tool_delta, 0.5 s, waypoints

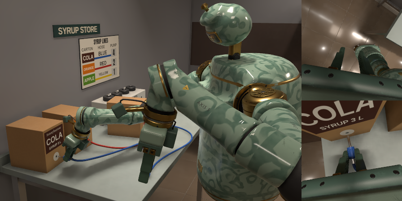R -331 547 1068, -45 88 15, 34 1 94, 16. L -8 326 571, -20 98 5, 17 -1 98, 35. Base. Camera 1460, 0 28 96, 100 -1 0

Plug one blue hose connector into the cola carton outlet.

R511499505500500500484 L500500500 B500500500
